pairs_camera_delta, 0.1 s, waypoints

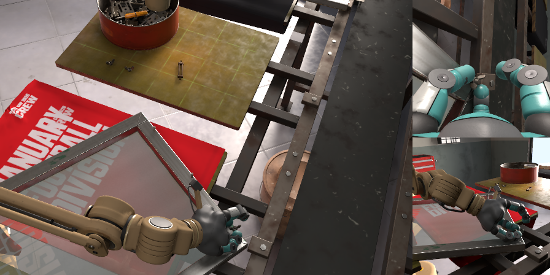R 60 199 1030, 72 1 70, 67 26 -69, 29, tips 0 -21 120, 28 16 120, -19 11 118. Camera 1001, 6 -58 -81

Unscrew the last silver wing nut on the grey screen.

position x=+0 y=+1 z=+0 rotation rx=+0.0 ry=+0.0 rz=+0.1 grip=+16 thumb thumb_x=+0 thumb_y=-13 thumb_z=-2 index index_x=+3 index_y=+1 index_z=+0 middle middle_x=-6 middle_y=+3 middle_z=+0
